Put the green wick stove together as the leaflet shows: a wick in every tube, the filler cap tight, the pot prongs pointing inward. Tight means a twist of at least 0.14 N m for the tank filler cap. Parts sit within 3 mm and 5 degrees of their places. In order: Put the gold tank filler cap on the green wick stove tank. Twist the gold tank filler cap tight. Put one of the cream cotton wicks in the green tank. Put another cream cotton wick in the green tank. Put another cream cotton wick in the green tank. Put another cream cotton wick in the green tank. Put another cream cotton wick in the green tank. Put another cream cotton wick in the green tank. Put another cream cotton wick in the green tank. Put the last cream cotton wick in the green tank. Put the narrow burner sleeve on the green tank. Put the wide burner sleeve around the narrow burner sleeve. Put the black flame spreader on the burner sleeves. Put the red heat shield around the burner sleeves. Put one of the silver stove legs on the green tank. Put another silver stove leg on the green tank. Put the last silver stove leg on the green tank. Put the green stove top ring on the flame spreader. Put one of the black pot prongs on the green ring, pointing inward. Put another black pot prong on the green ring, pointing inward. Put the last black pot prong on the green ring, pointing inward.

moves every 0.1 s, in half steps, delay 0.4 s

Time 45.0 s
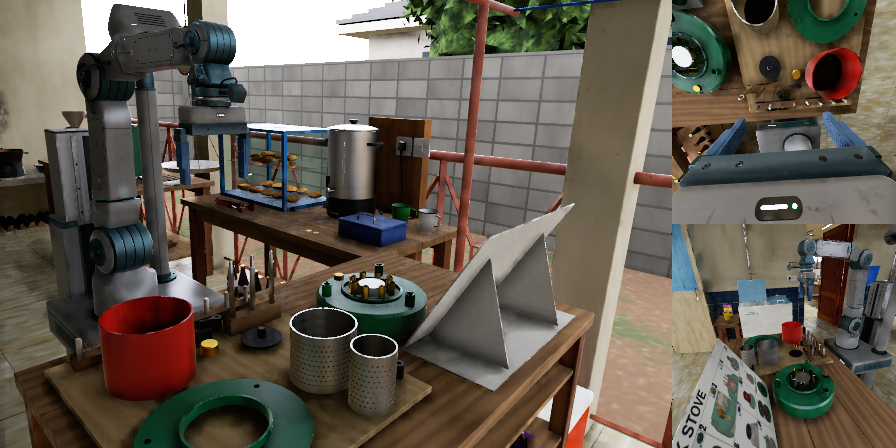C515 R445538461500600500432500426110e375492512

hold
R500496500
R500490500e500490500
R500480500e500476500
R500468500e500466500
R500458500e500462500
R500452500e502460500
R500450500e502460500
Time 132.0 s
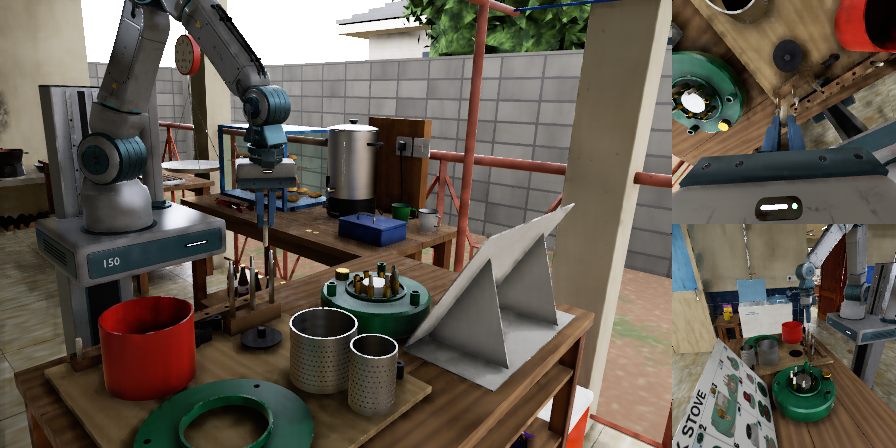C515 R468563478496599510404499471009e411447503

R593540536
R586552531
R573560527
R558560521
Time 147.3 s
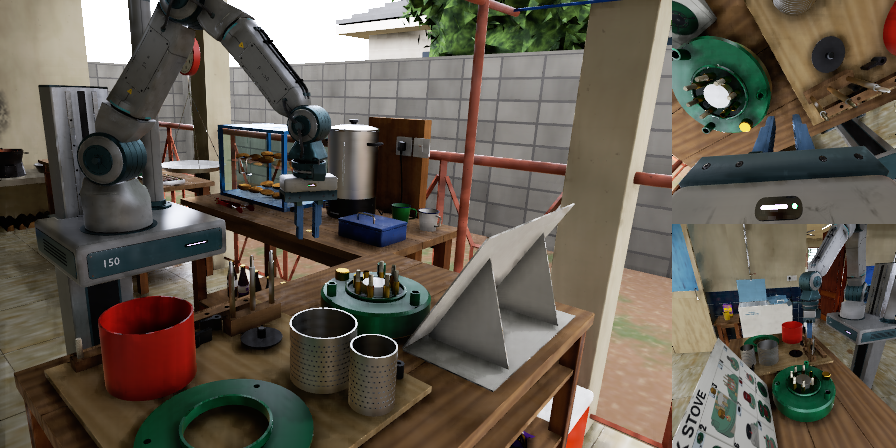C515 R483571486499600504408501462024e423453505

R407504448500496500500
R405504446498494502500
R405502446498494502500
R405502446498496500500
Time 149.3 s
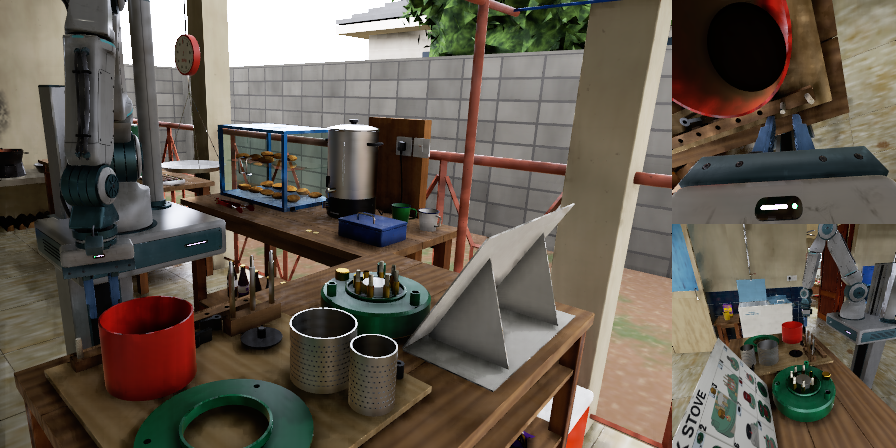C515 R398597441500600500415500447024e396454466

hold
R504520497
R506540497
R504544497
R500534500
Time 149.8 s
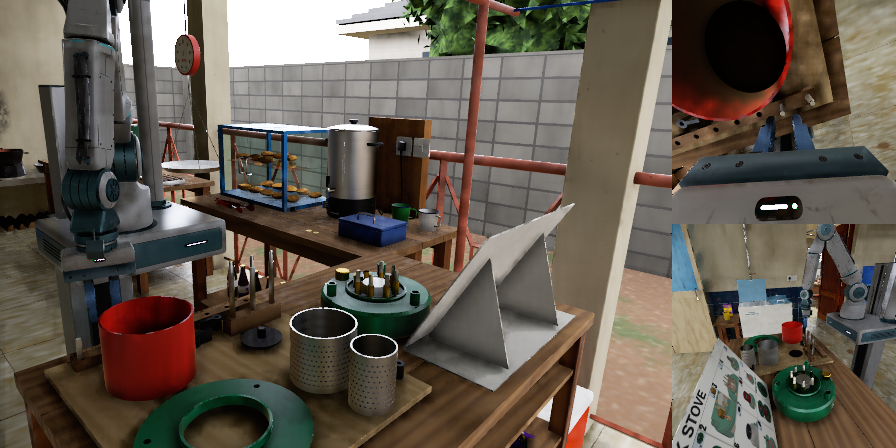C515 R398598441500600500415500447024e396455465

R500518502
hold
hold
R500500500500500500484
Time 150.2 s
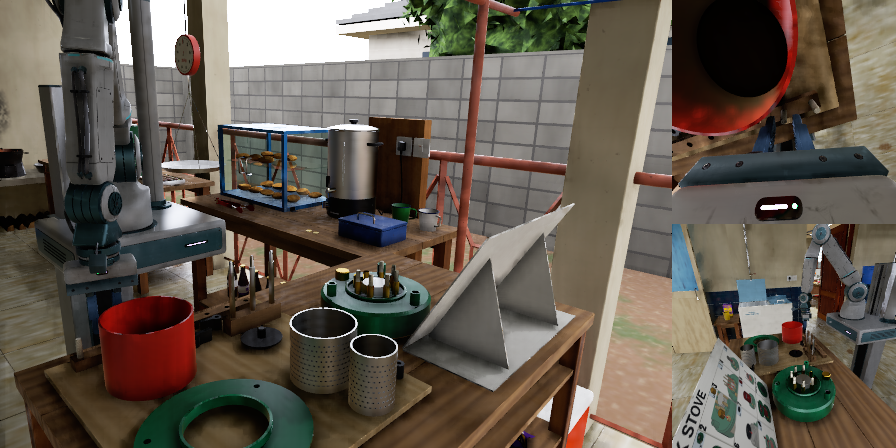C515 R399605440500600500415500447024e396460458

hold
hold
hold
R500496500
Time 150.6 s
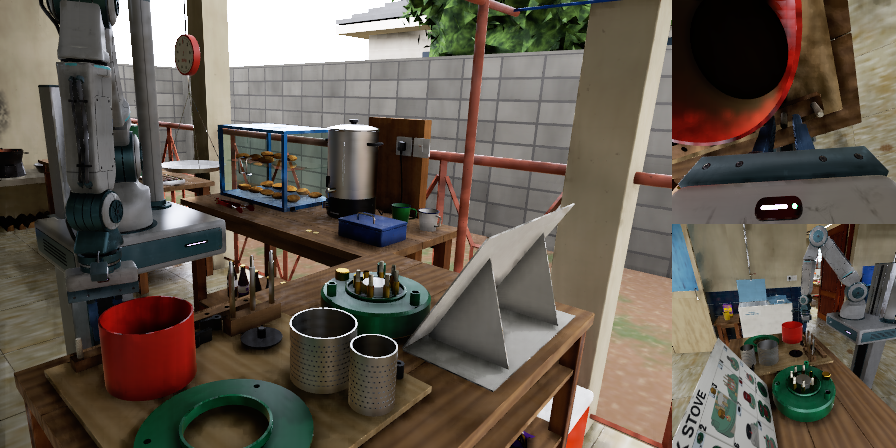C515 R399607440500600500415500447024e396461455

R500476500
R500456500
R500448502
R500454502
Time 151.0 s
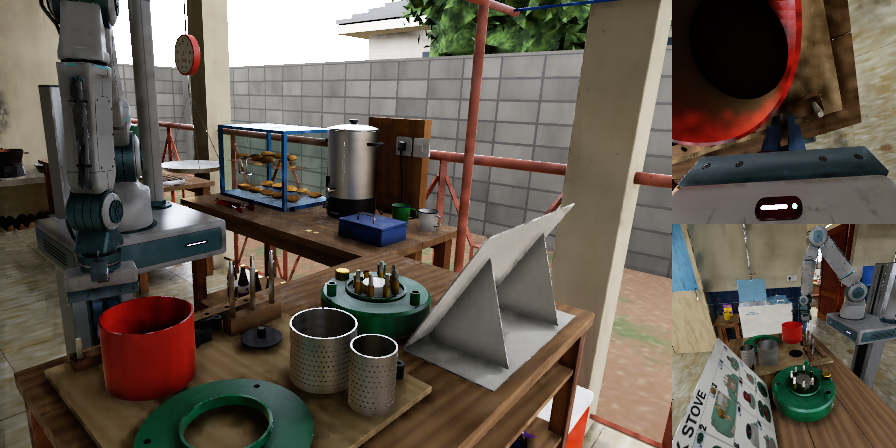C515 R399607440500600500415500447009e396462455

R500472500
hold
hold
hold
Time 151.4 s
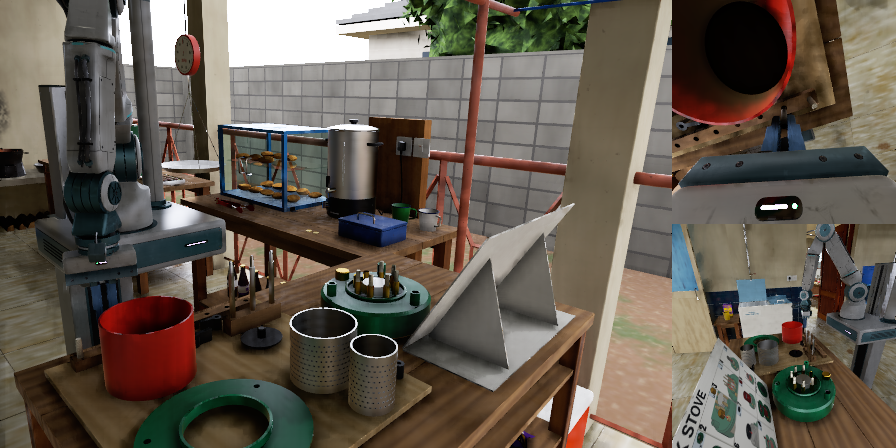C515 R399598441500600500415500447009e396456464

R502476500
R504448499e499472559
R507420505
R514402510
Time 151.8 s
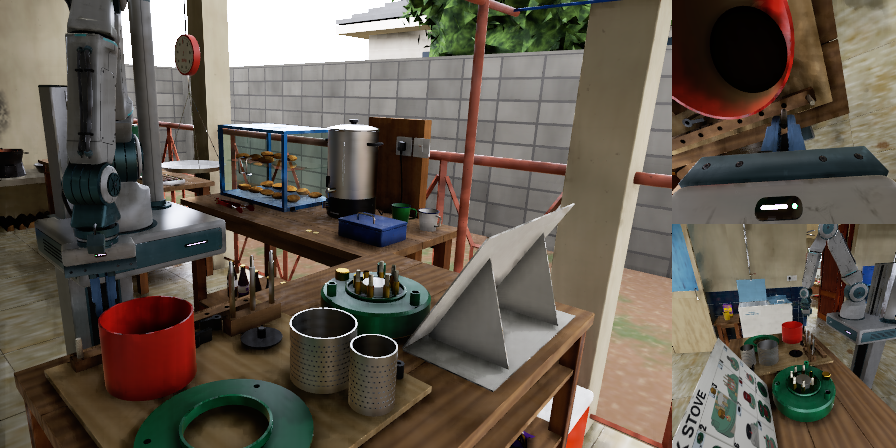C515 R399596440500600500415500447009e396453468

R527398516
R540404524
R562424535
R580446544
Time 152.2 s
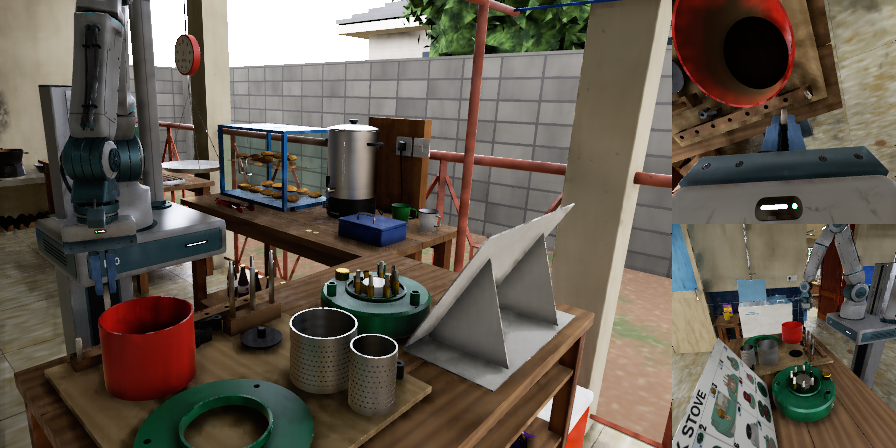C515 R401583441500600500415500447009e395448479

R593474550
R597494554
R598504558
R598506556
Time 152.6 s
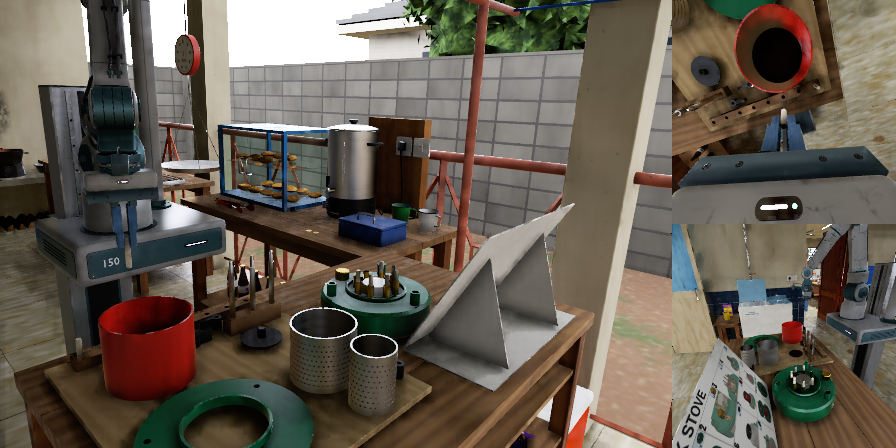C515 R411564447500600500415500447009e384441499

R596506556
R598504556
R596504558
R596506558
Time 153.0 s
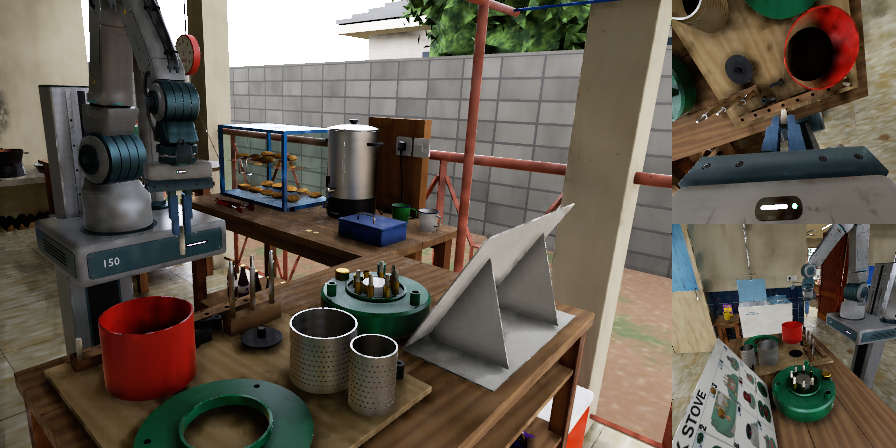C515 R432562459500600500415499447009e387441502

R596506556
R598506556
R598504556
R598504556
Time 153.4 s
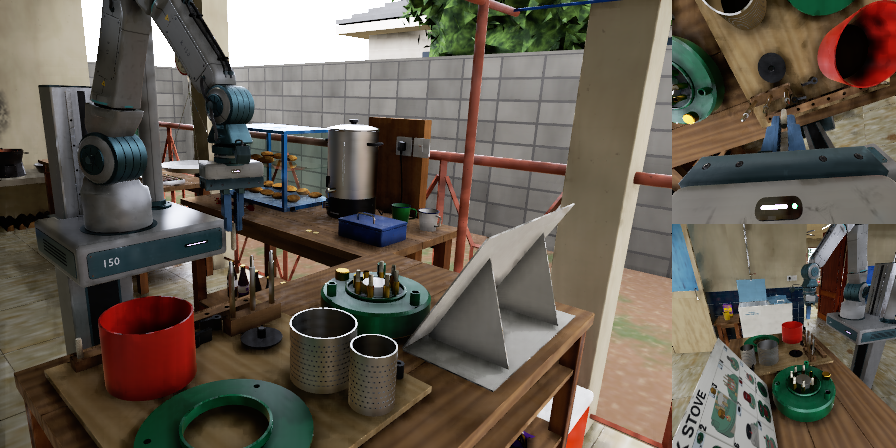C515 R453563471500600500415499447009e397443502

R598504556
R597506554
R595508554
R595514554
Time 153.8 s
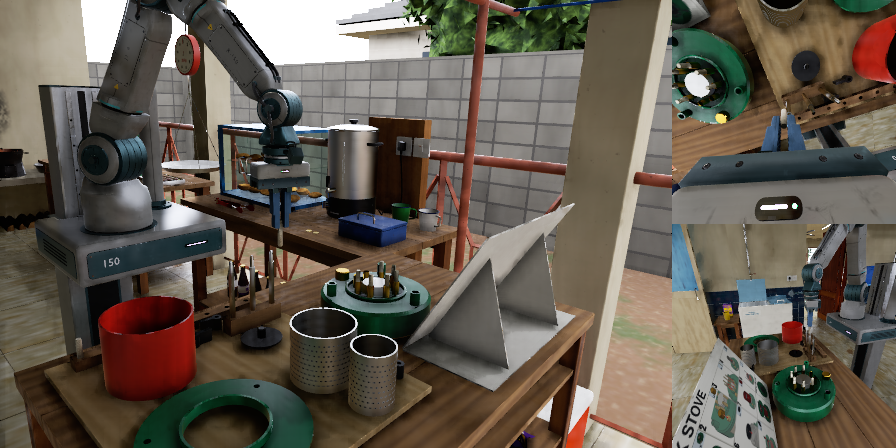C515 R475564483500600500415500447009e410447503

R591530553
R582548548
R558564534
R533570517
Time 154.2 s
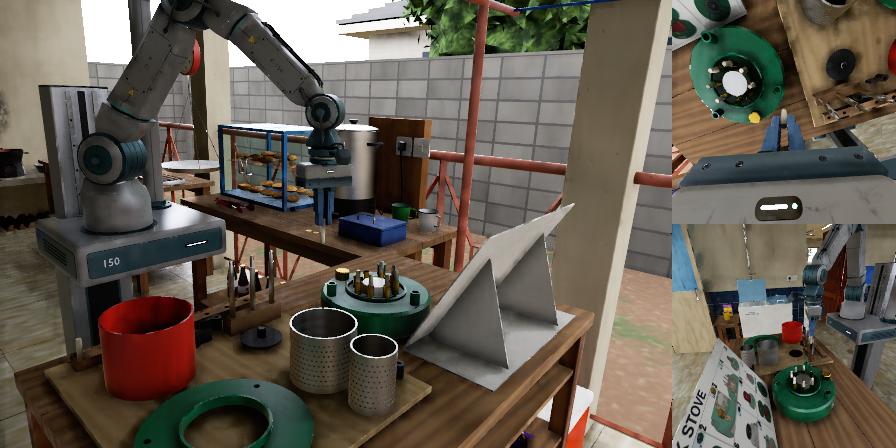C515 R496566494500600500415500447009e425454507

R513556506
R502532500
R498514498
hold
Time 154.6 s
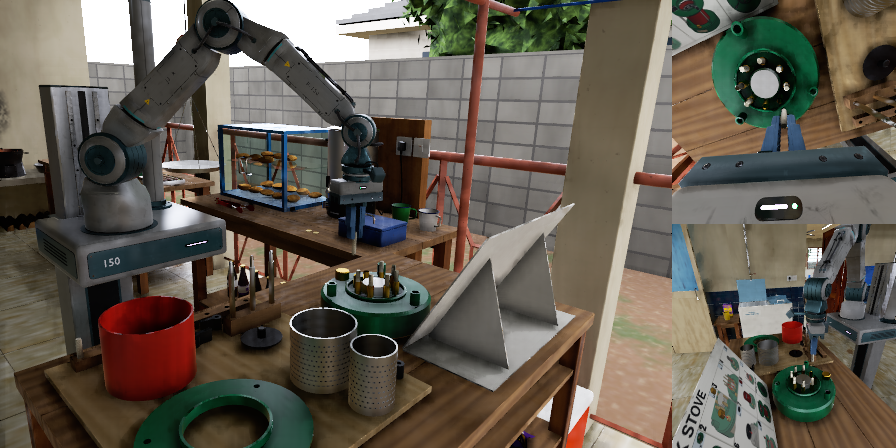C515 R511577503499600500415499447009e440466510

hold
hold
hold
R502512498
